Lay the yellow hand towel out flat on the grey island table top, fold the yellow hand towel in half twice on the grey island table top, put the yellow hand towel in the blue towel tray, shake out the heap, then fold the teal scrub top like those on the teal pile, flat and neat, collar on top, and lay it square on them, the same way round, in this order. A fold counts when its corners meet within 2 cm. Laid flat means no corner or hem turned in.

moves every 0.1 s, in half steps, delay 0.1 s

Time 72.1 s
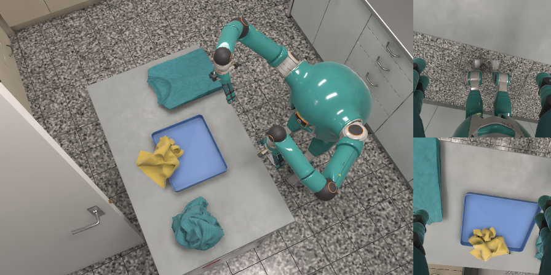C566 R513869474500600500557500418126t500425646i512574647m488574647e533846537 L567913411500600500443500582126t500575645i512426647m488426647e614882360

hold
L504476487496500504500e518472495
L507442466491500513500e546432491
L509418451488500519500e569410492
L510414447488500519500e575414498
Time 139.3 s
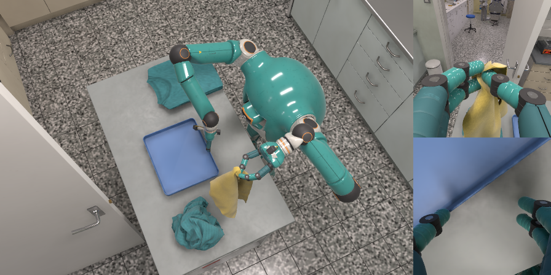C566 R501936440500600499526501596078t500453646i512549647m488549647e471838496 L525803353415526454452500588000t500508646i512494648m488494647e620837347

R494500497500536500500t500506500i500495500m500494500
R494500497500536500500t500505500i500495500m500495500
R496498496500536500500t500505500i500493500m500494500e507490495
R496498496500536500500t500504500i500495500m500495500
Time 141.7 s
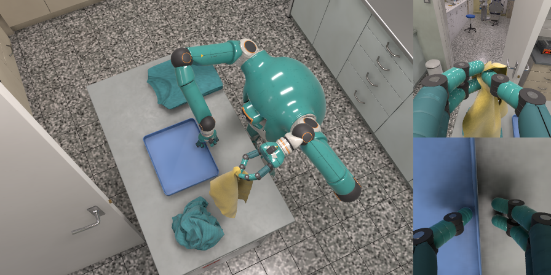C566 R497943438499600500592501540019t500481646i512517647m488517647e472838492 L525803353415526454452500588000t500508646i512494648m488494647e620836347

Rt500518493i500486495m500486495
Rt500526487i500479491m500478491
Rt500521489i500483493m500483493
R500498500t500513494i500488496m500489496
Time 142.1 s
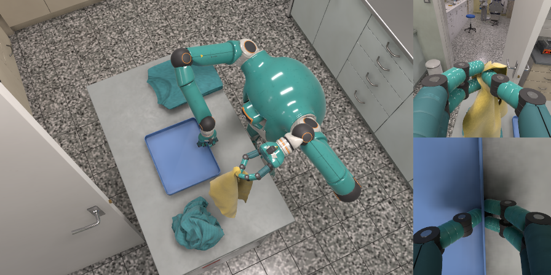C566 R497943439500600500592500540000t500493642i512508644m488508644e472838492 L525803353415526454452500588000t500508646i512494648m488494647e620836347

Rt500514493i500487495m500488495
Rt500516492m500487495
Rt500517491i500485494m500486494
Rm500485493
Rt500517490i500484493
Rt500518490
hold
R483500498
R459498495
R443498494
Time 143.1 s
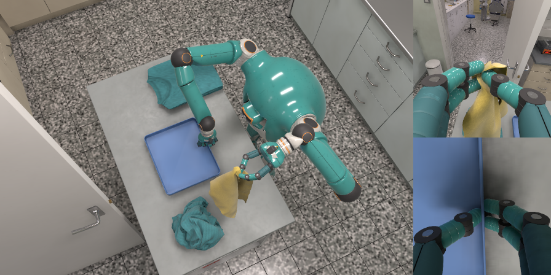C566 R494943438500600500592500540000t500493642i512508645m488508644e471839493 L525803353415526454452500588000t500508646i512494648m488494647e620836347

R442496493
R442496493
R442496493
R442494493
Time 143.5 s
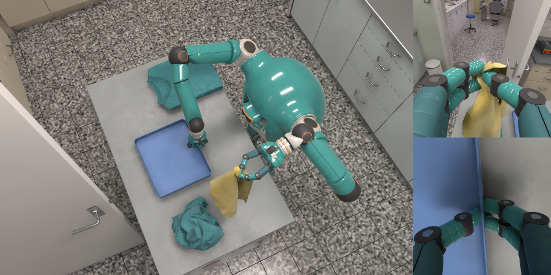C566 R482943437500600500592500540000t500493642i512507645m488508645e468842498 L525803353415526454452500588000t500508646i512494648m488494647e620836347

R442494493
R444496493
R444496493
R444496493
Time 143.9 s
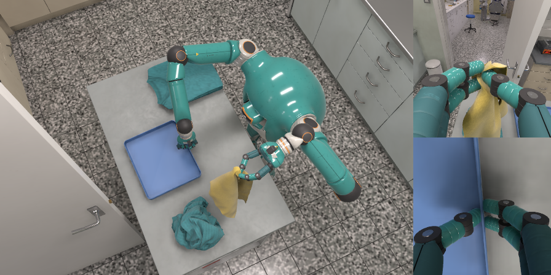C566 R469942435500600500592500540000t500493642i512507645m488508645e467845499 L525803353415526454452500588000t500508646i512494648m488494647e620836347

R443496494
R449496503
R458496516
R463494523
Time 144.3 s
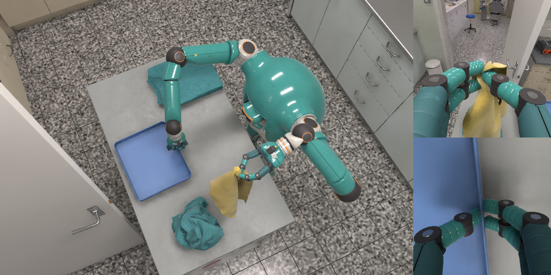C566 R458941435500600500592500540000t500493643i512507645m488508645e465848502 L525803353415526454452500588000t500508646i512494648m488494647e620836347

R466494526
R467496527
R466496529e497496521
R465494527
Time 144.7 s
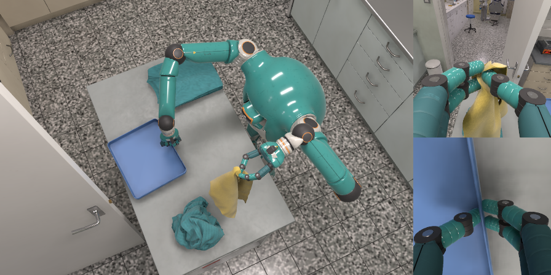C566 R451940441500600500592500540000t500493643i512506644m488509645e464848507 L525803353415526454452500588000t500508646i512494648m488494647e620837347

R466492526
R477494520i500487493m500483492
hold
hold
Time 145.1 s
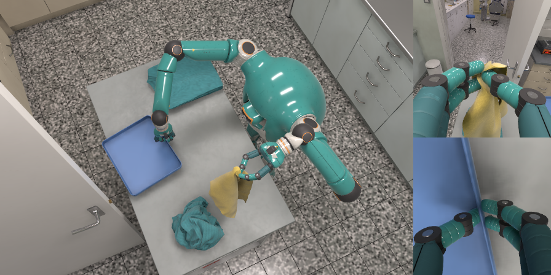C566 R445940445500600500592500540000t500493643i512506644m488509645e464848510 L525803353415526454452500588000t500508646i512494648m488494647e620837347

hold
hold
hold
hold
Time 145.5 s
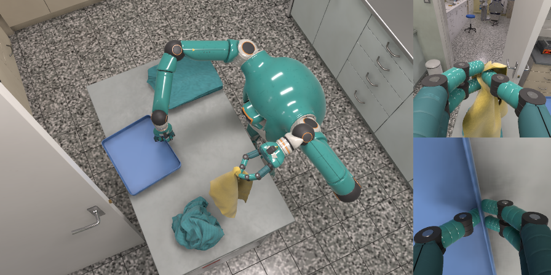C566 R445940445500600500592500540000t500493643i512506644m488509645e464848510 L525803353415526454452500588000t500508646i512494648m488494647e620837347

R495502512501506501500
R488504522501512501500
R486504528500514500500
R486504528500512500500
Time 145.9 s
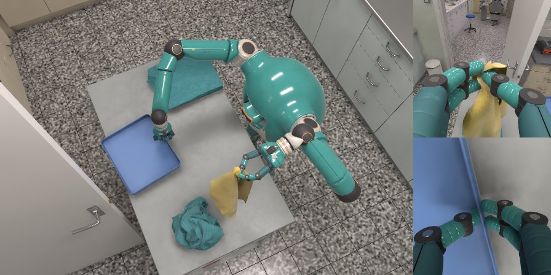C566 R443940448500600500594500535000t500493643i512506644m488509645e463848512 L525803353415526454452500588000t500508646i512494648m488494647e620837347

R486504528500512500500t500519489i500488494m500481491
R487504526500514500500
R489504527501514501500
R489504527501512501500
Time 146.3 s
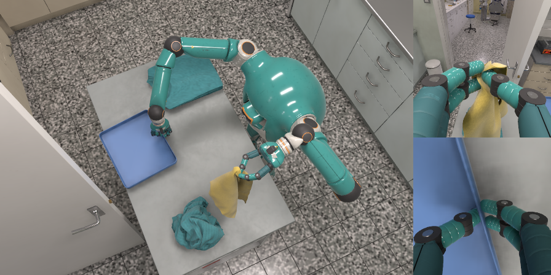C566 R440941454500600500596500527000t500493643i512505644m488510645e463848517 L525803353415526454452500588000t500508646i512494648m488494647e620837347

R489502527500508500500
R487500529500506500500
R487500532
R487500532
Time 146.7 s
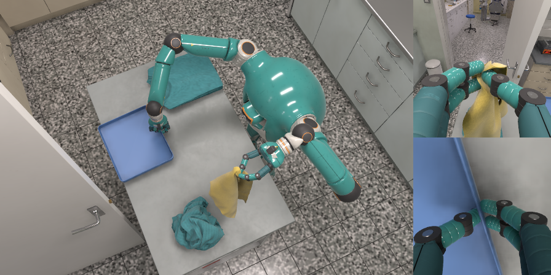C566 R438942459500600500597500522000t500493643i512505644m488510645e463849520 L525803353415526454452500588000t500508646i512494648m488494647e620837347

R489500530500504500500
R487498529
R487498529i500489495
R486498530501502501500e502494518
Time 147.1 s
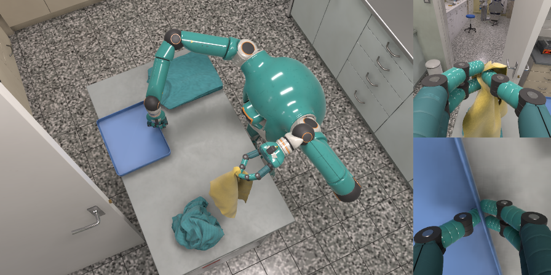C566 R435942466500600500598500521000t500493643i512505644m488510645e463849527 L525803353415526454452500588000t500508646i512494648m488494647e620837347

R487496529
R487496526500504500500
R491494516
hold
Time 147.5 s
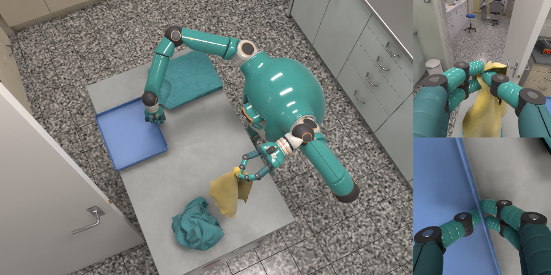C566 R432942472500600500598500519000t500493643i512505644m488510645e464848530 L525803353415526454452500588000t500508646i512494648m488494647e619837347

hold
hold
hold
hold
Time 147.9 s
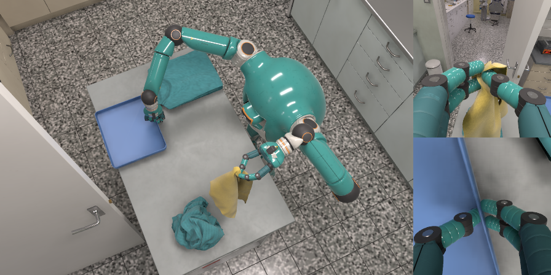C566 R432942473500600501598500519000t500493643i512506645m488509645e464848530 L525803353415526454452500588000t500508646i512494648m488494647e619837347

hold
R492496517
R485496535
R482496543
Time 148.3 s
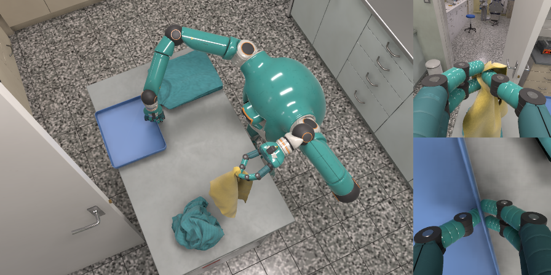C566 R432942474500600501598500519000t500493643i512506645m488510645e464848531 L525803353415526454452500588000t500508646i512494648m488494647e619837347

R482498543
R481498545
R481498545
R481496545
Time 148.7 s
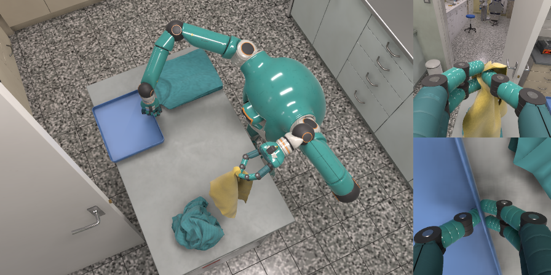C566 R427941484500600500598500519000t500493643i512505645m488510645e465849540 L525803353415526454452500588000t500508646i512494648m488494647e619837347

R481496542e508496521
R481498542
R481498542
R484504545
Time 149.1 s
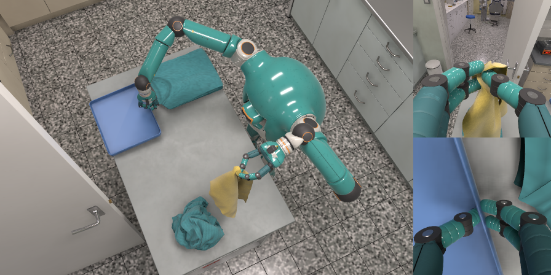C566 R423941493500600500598500519000t500493643i512505645m488510645e467849544 L525803353415526454452500588000t500508646i512494648m488494647e620836347

R481496542i500490495m500480490
R481496542
R482498543
R482498543
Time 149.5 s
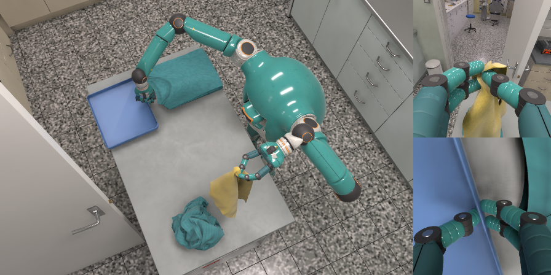C566 R419941503500600500598500519000t500493643i512505645m488510645e468850549 L525803353415526454452500588000t500508646i512494648m488494647e620836347

R484498542
R487500532500500503500
R491504522499498501500
R495506514500496500500
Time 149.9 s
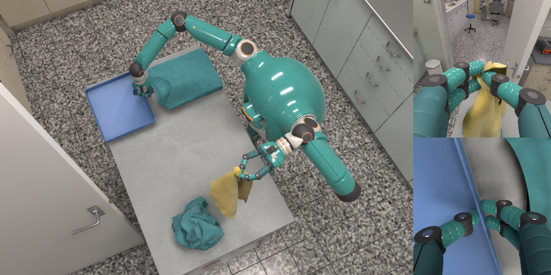C566 R416941510499600500598501520000t500493643i512505645m488510645e469851553 L525803353415526454452500588000t500508646i512494648m488494647e620836347

R495504514
R494504516500498500500
R494506516499496501500
R496504510
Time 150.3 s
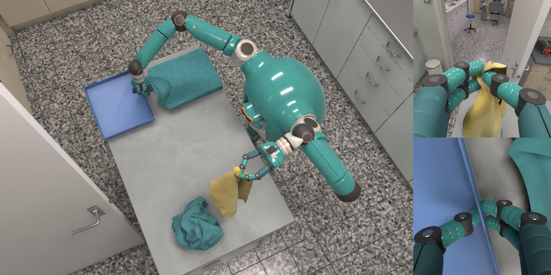C566 R414942514500600500597500523000t500493643i512505645m488509645e469852554 L525803353415526454452500588000t500508646i512494648m488494647e620836347

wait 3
R500500500500500500500t500514493i500493497m500486494
Rt500504498i500498499m500496498
Rt500499500i500501500m500501500
Rt500498500i500502500m500502500
